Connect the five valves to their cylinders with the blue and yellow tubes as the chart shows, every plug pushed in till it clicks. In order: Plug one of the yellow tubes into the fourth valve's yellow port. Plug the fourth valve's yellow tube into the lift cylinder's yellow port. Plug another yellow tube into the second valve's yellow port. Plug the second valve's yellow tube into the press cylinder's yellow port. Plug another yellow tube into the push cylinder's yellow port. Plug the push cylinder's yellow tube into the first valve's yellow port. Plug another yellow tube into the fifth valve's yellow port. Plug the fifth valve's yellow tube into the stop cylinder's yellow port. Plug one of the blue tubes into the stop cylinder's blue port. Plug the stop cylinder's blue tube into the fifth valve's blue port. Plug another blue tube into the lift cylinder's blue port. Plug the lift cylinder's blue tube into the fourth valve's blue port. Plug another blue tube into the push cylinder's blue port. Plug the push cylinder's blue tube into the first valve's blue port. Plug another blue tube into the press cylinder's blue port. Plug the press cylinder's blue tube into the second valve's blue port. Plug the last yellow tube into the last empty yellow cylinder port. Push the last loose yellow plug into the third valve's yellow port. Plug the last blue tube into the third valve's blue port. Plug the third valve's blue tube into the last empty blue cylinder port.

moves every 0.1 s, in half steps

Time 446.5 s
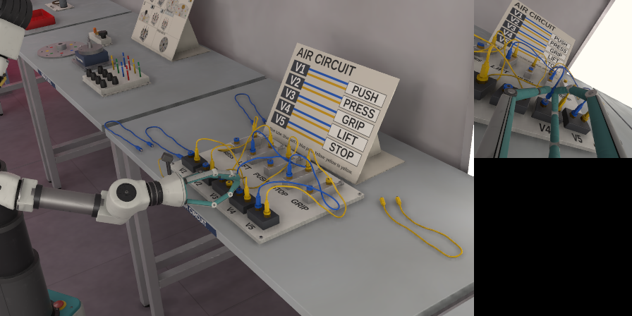C529 R484708603591514540541501409005t500489698i506505697m498507697e330674576

R508506505
R504504502
R500506502
R498506502
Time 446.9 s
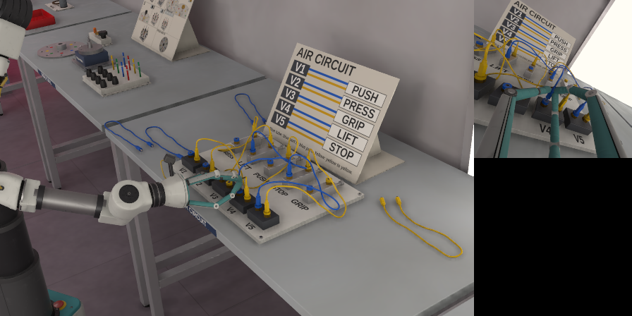C529 R485709603590514540541501409005t500489698i507505697m498507697e332674576

R496510502
R496512502t500522491i476486488m519483489
R498514502t500525490i473484486m521481487
R498516500t500527488i469482483m524479485
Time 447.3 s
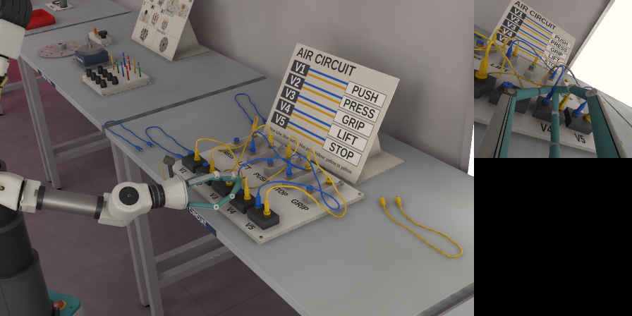C529 R484710603591513540541501409005t500489698i508505698m499507696e332675577

R496516500
R496516500i469483483m523479485
R496518498m522479485
Rt500527489i468484483m523480485
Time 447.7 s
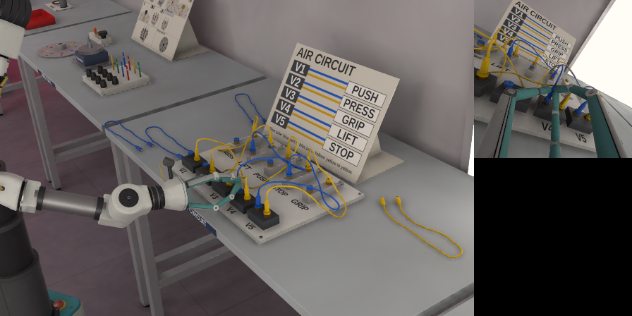C529 R484711603590512541541501409006t500489698i509505698m501507696e332675578

R500518496
R502518498
R504518500
R502518500t500526489i466485483
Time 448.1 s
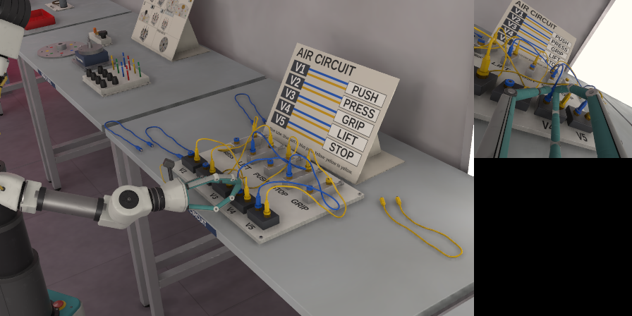C529 R484712603590513541541501409006t500489698i509505698m501507696e333676578

R498514500
R498514500
R498514498
hold
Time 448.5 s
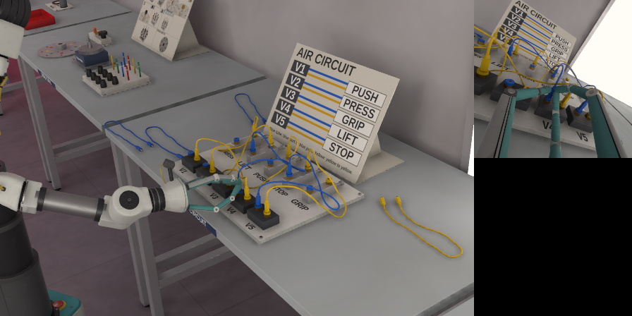C529 R484712603590512541541501409006t500490698i509505698m502507696e333676578

R500512498i465486483
R500504500
R500496500
R500492500
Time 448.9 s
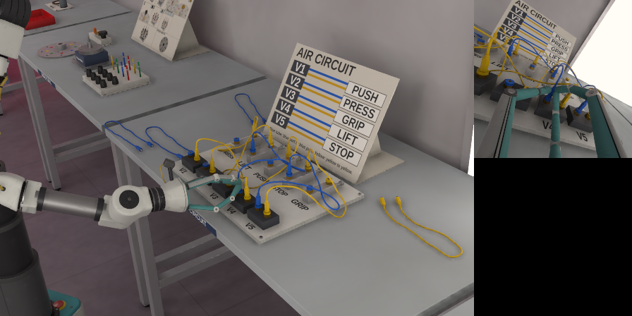C529 R484712603590513541541501409006t500490698i508505698m501507696e333675578

R500488500i465486482
Rt501526489i470481483
R498490502t501523491i474483486m521481487
Rt501525490i472482485m523480486
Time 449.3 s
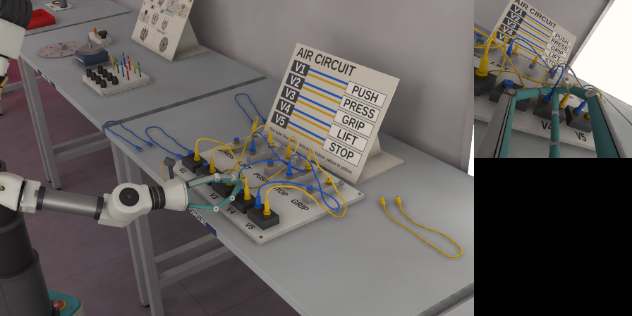C529 R484711603590514540540501409005t500489698i507505698m499507697e332675576

Rt501526489i471482483m525479484
hold
Rt501526489
Rt500514495i485491493m513489493
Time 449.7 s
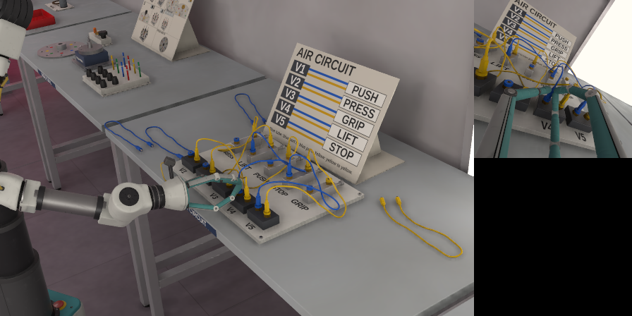C529 R484711603590514540540501409004t500490698i506505697m499507697e331674577

R498494502500500498500t500499500i500500501m501500500
R498494502i501500500m499500500
Rt500498500i502501500m499501500
Rt500498500i502501500
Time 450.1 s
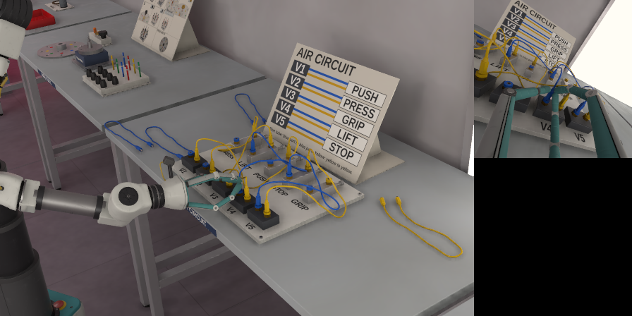C529 R484710603591513540541501409008t500488698i508506698m496508698e331674577

Rt500497500i502501500m499501500
Ri502501500m498501500
Rt500500499
Rt500501500i502501500m497501500
Rt500499501i504501501m493501501
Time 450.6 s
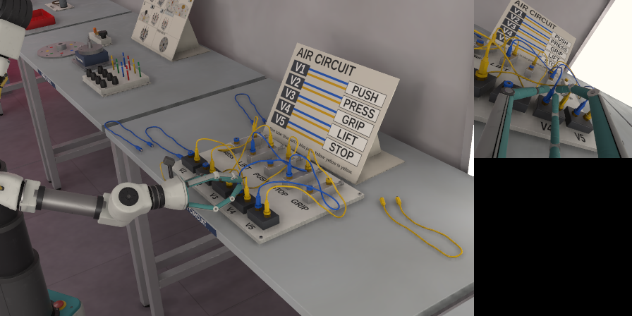C529 R484710603591513540540501409013t500486697i510507698m494510698e331675577

R492496499t500497501i504501501m492500501
R479494494t500497501i503501501m493499501
R463478486t500498501i502501501m496499501
R450456480
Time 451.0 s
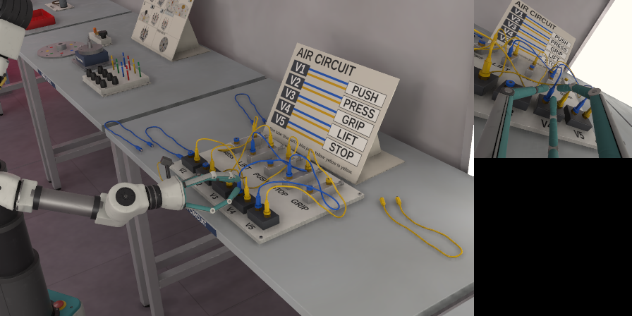C529 R482710602591513540540501409022t500482699i514508699m486509699e329673576

R450422480
R456392483i501500500
R467384490502502504500
R474398499505508511500
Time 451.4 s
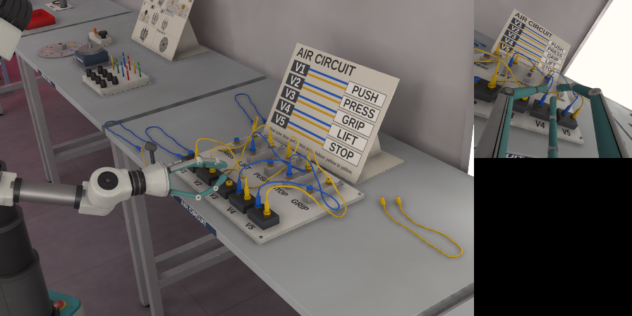C529 R474695599591514540540501408023t500482699i516509700m485509699e320665568

R481426510508514521500
R486454519511518529500
R489474525514520536500m499500500e518444432
R491486527518522540500e528456443
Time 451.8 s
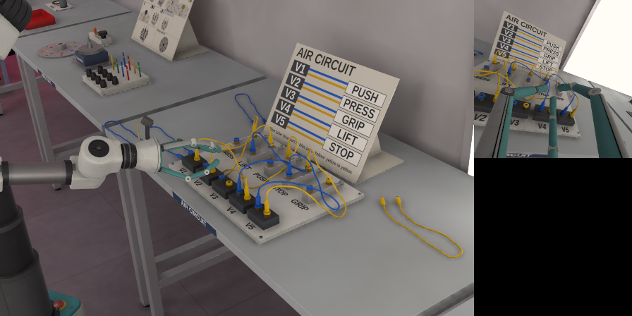C529 R472686600591525533531512406023t500482699i516509700m485509699e319654557

R489492531519520542500e533470455
R486494533521520545500e536484468
R486494535523516543500e539498478
R488492535525514543500e542508489
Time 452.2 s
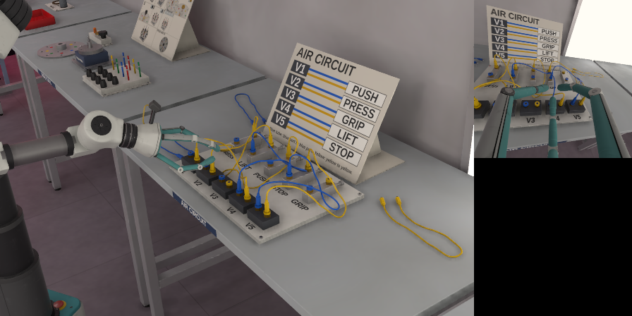C529 R470686604587542527515529405024t500482699i516509700m484509699e323651551

R488492535528512541500e543518497
R488492537528510541500e544524503
R488492539530508542500e545530509
R488492539532504540500e545530513
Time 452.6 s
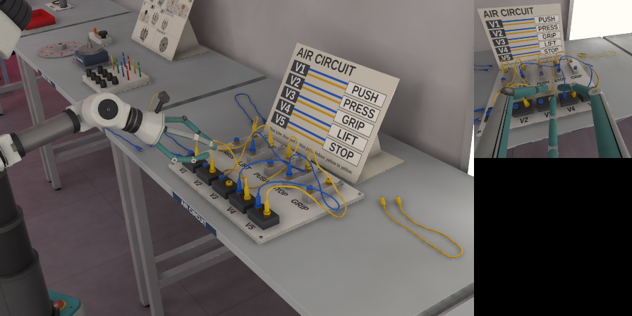C529 R468686609577557530500546411024t500482699i516509700m484509699e329654552

R485492541534500538500e543530515
R485492543536496536500e542532517
R485492547536492534500e544522507
R485494549536488534500e547508495
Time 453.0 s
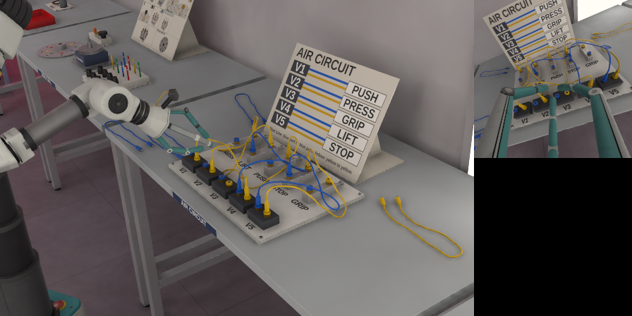C529 R465686616564564543490562422024t500482699i516509700m484509699e335660555

R482496550535482532500e547508497
R482496552535476530500e551504492
R482498554533472528500
R482498556531468526500
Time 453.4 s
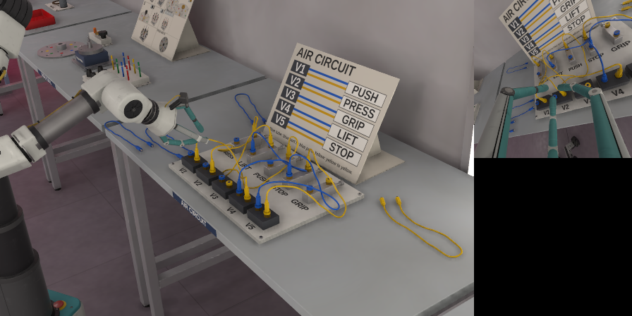C529 R462686626547563561487574434024t500482699i516509700m484509699e342660554

R482498556528464523500
R483498559524460523500
R483498559518456520500
R485500559514454520500
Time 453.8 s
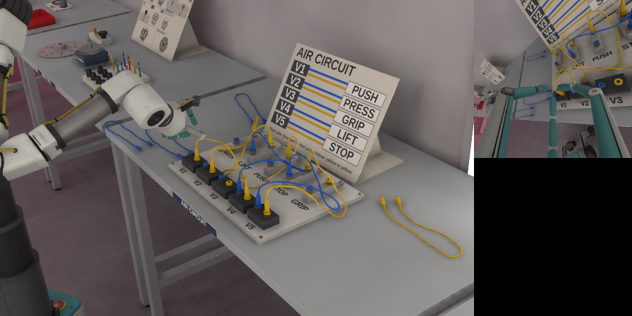C529 R457686636524558578490581442024t500482699i516509700m484509699e354658549

R485500559510452517500
R486500557506452517500
R488500555502452514500
R488502553499450512500
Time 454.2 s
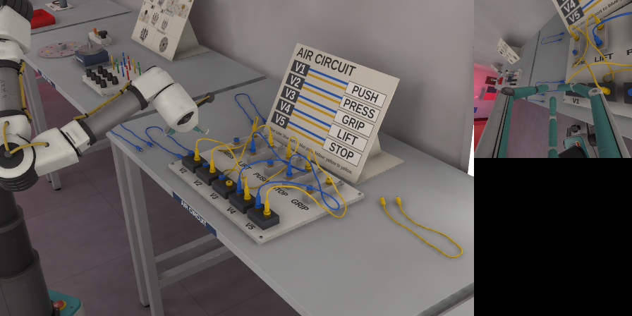C529 R454686645497555583497583445024t500482699i516509700m484509699e371655549

R490502551497450512500
R490504551493450509500
R491504549491450509500
R491502549489450507500
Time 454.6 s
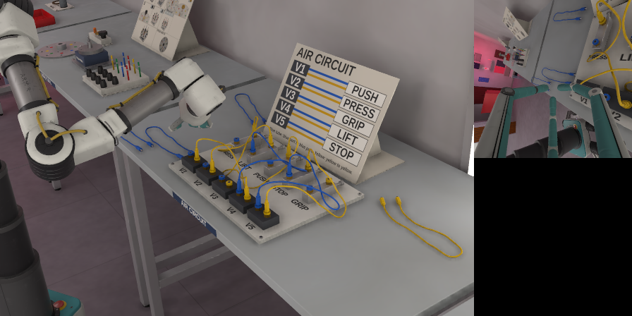C529 R450687653470556577508582443024t500482699i516509700m484509699e391651552

R491502547487450505500e627448538
R491502545486452502500
R489504543484452500500
R489504541484452498500
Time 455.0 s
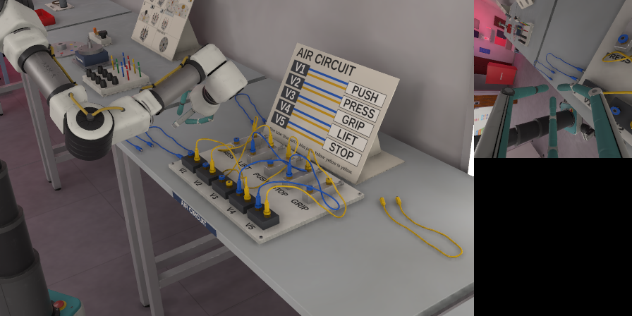C529 R448688659449560561522578442024t500482699i516509700m484509699e410643559

R490504539483452494500
R490504537483452492500
R490504537483452492500
R490502535485452490500
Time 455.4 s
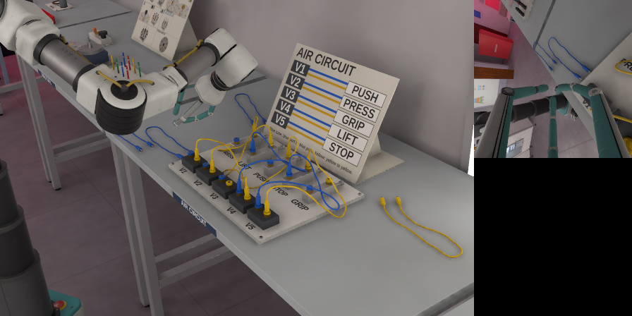C529 R445690665437567539541572443024t500482699i516509700m484509699e427634570

R490502533485454488500
R489504529485454486500
R489504527488454483500
R489504527488454483500e536490574
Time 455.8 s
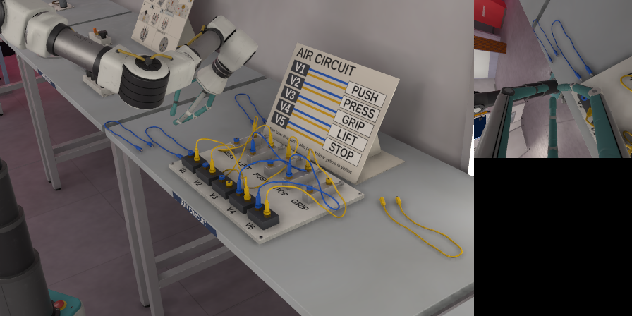C529 R444692668434573516559564451024t500482699i516509700m484509699e438627582

R487504527490454481500e532490572
R485504527490454481500e529486568
R485504525492454479500e523486561
R487506523494456477500e516496554
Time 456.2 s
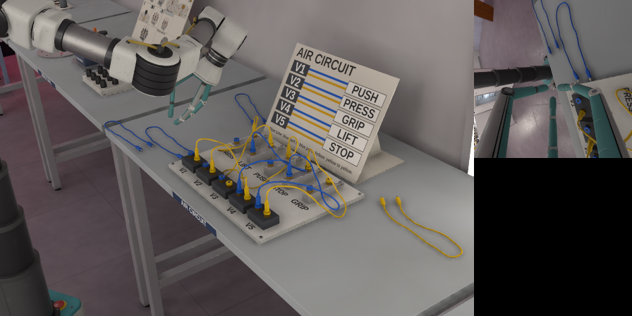C529 R443693671441580495577554466024t500482699i516509700m484509699e443625594

R488506521496456477500e513498548
R486506519499454476500e513490542
R484506516501454476500e512490536
R484506516503454476500e507498529
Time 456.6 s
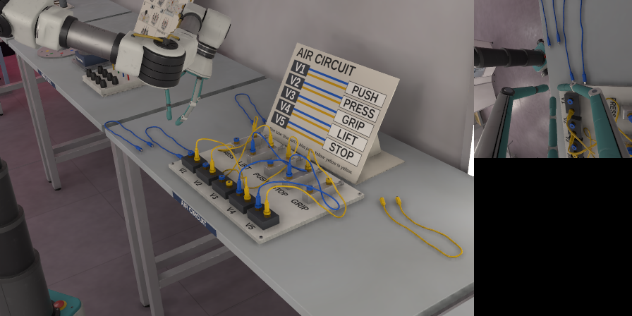C529 R442695674455587480589543486024t500482699i516509700m484509699e445624601

R484508514505454476500e506498523
R485508512507456477500e506492517
R487508511509456477500e505490509
R487508509510456479500
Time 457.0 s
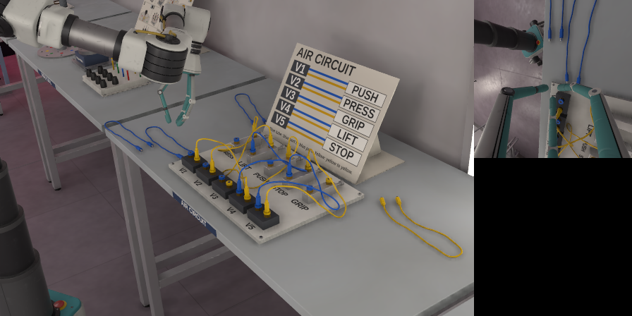C529 R441698676473593473595531511024t500482699i516509700m484509699e446623604

R485508506510454479500
R485508506512454479500
R485508504514454481500
R487508505516456482500
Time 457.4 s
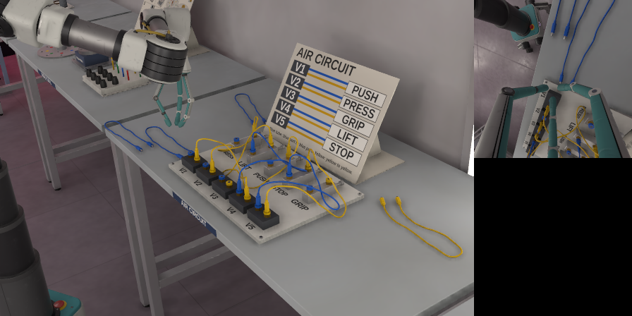C529 R441700677491596475591518537024t500482699i516509700m484509699e446623604

R490508503516460484500
R490506501516462486500
R492504501513470489500
R494502499
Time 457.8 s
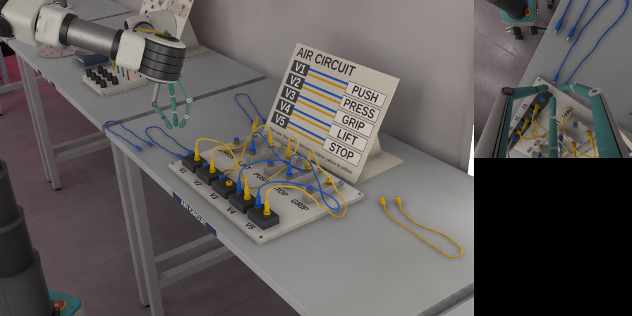C529 R441701678504598483582507557024t500482699i516509700m484509699e446621600

hold
hold
hold
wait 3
R496498496
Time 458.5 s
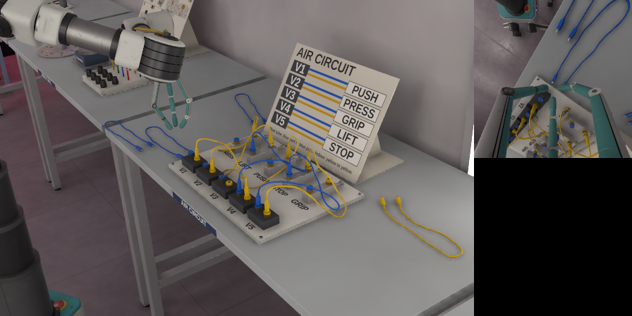C529 R441701678506599484580505560024t500482699i516509700m484509699e446621599

hold
hold
hold
hold
R496500500502494498500
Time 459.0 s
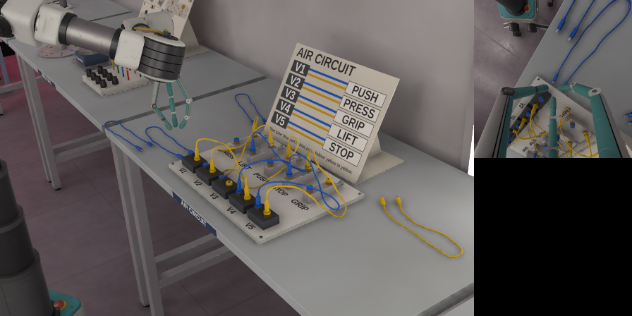C529 R441702678506599484580505560024t500482699i516509700m484509699e446620598

R494502499506486497500
R494502499509484495500
R494500499507484495500
R496498500504490496500
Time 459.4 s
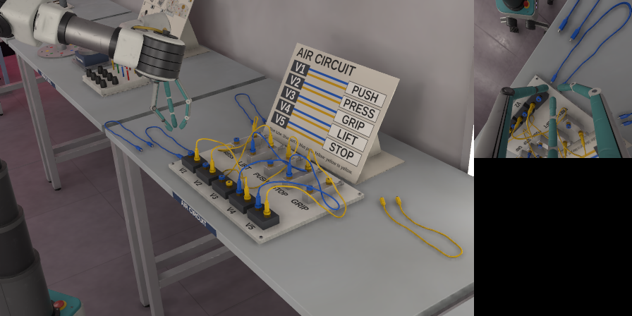C529 R440702678509599488575501566024t500482699i516509700m484509699e446619596

hold
hold
hold
R496512498t500503500i497499500m502499500
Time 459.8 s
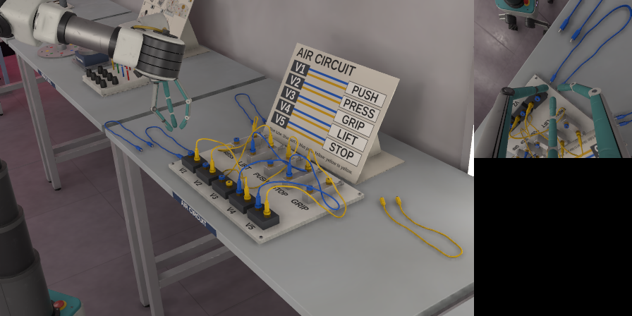C529 R440702678510599489574500568023t500482699i516509700m484509699e446618596

R496526498t500503499i496498499m504498499
R496548498t500512496i485491494m515492495
R498560500t500501500i499499500m501500500
R498570498502498500500t500508498i490494497m510494497
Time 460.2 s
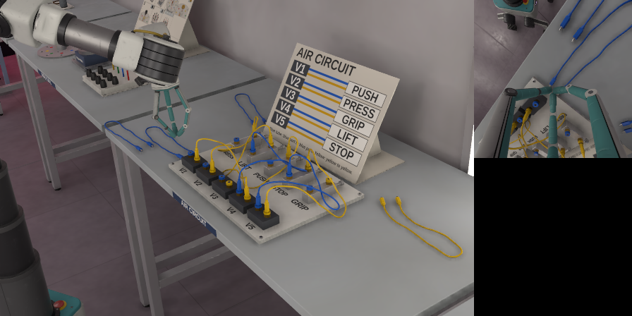C529 R440709678509599489574501568003t500491697i506503696m494504697e445621596

R498572498t500495502i507504503m494503503
R496568498
R496560498t500494502
R498550500i502502501
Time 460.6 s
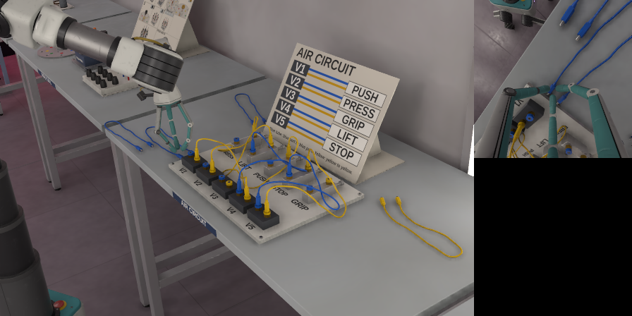C529 R440721678509599490573500568015t500486699i512507699m488507699e443626597

R498540498m499501500
R498530498
R498520498
R498510500
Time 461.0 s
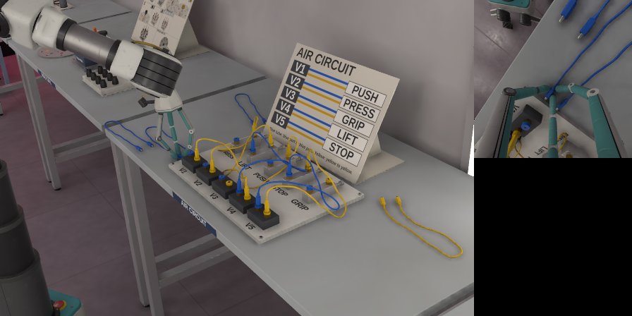C529 R441726678509599490573500568016t500485699i511506698m487507699e442629597

Ri501501501
Ri500500501m502499500
Ri498499501m504498500
hold
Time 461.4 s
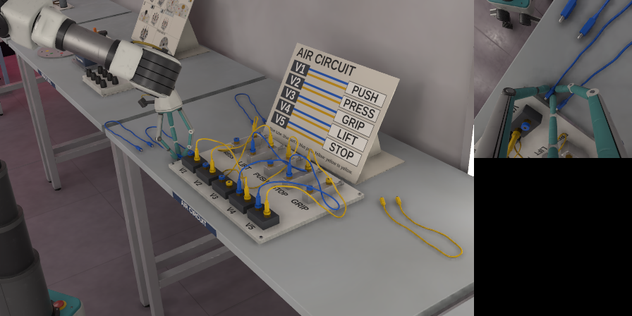C529 R441726678509599491573500568014t500485699i510506698m489507700e442629597

Rm500499500
Rt500506498i496498499m507495497
Rt500517494i483490493m520488491
Rt500526489i472483485m531481483
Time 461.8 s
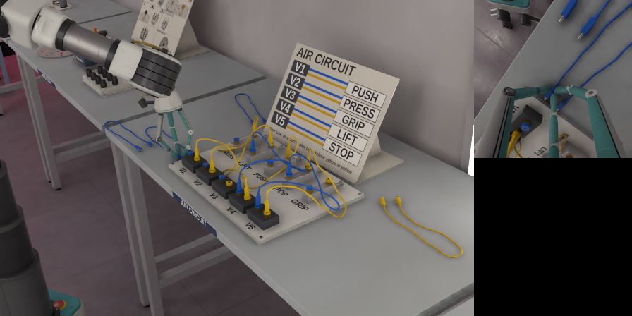C529 R441726678509599490573500568006t500487698i506505697m496506697e442629597

Rt500527489i472481484m528480484
Rt500527489m523480486
Rt500525490
Ri473480485m522479487
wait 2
R498490498i474480485m521479487
R498472498
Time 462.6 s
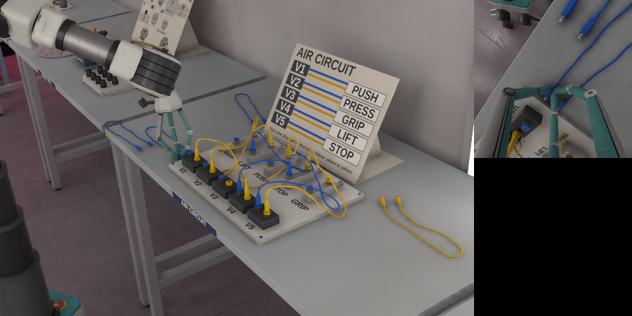C529 R441726678509599490573500568004t500487698i505504697m497505697e442629597

R498442498t500527489i474479484m521478486
R496414500500502500500t500520493i484484490m512483492
R493402507495510509500t500518494i482489491m518487491
R488400519492518521500
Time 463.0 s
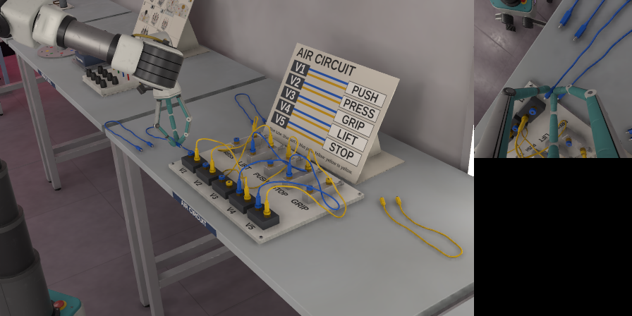C529 R440714678507599489575502566005t500487698i505504697m497505697e444624596

R484400534491524531500t500520492i480488490m520486489
R479400544490528537500
R474398549492530539500t500519493i482488491m518487490
R470398555494532540500
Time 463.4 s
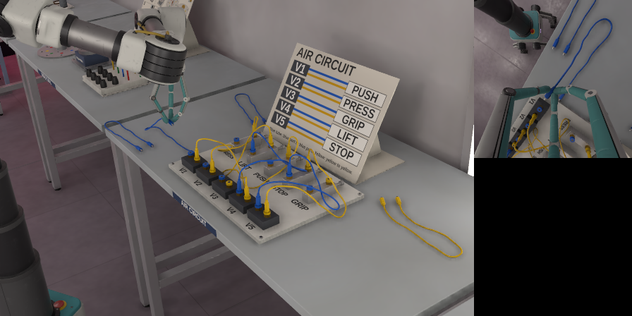C529 R436698685485598485582521553005t500487698i506504697m497505697e446623603

R467398561496534538500i481488491e508496551
R462398566498534536500e507498549
R462396570502536536500
R460396572504536535500
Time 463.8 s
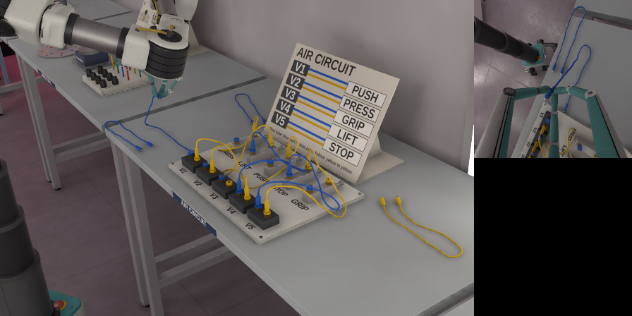C529 R429681696463592490585538536005t500487698i506505697m497505697e447623611

R460398574504538533500
R458398574506538533500
R457400576509538531500
R460402574511540529500
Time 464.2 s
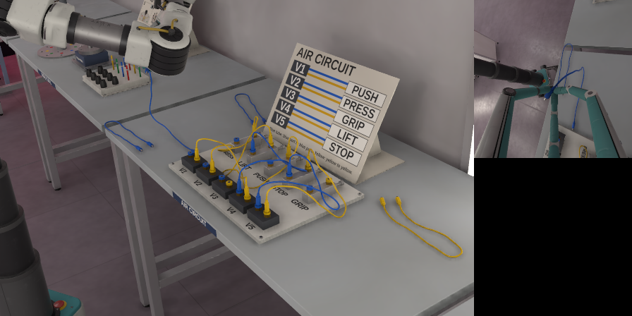C529 R422664709446584503583552520005t500487698i506505697m497505697e447623618

R462404572513542528500
R464406568513542526500
R467410563516542522500
R472416557516544520500
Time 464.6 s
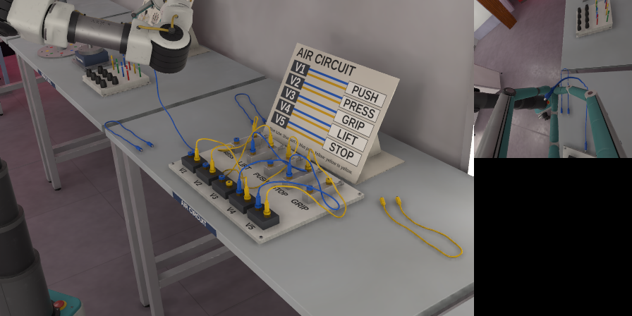C529 R416649722438575523578562505005t500487698i506505697m497505697e448622619

R479420548518544518500
R486428539518546516500
R497434524519546512500
R507444511519546508500
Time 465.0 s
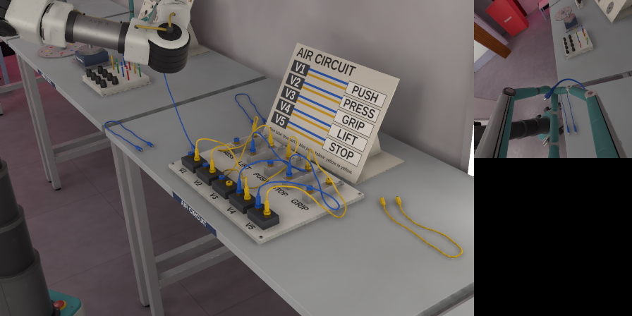C529 R415637730441567546572569492005t500487698i506505697m497505697e448619612

R519452494519546506500
R531462477520546502500t500519493i479486489m519485490
R536474464518542500500t500518494i481487490m517486491
R539482458514538498500
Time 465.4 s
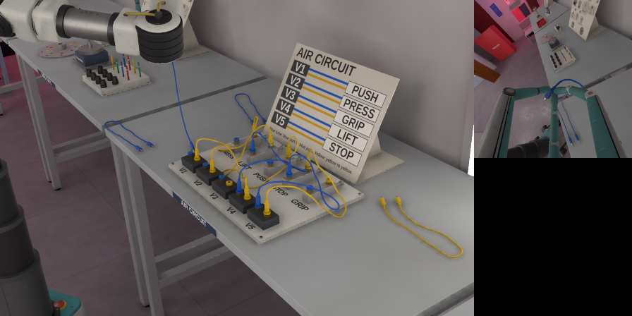C529 R421631727455560566568571481005t500487698i505505697m497505697e447606593

R542490452513534495500e460274391
R555496442513538491500e438274405
R573506424515542490500
R589512405516546486500
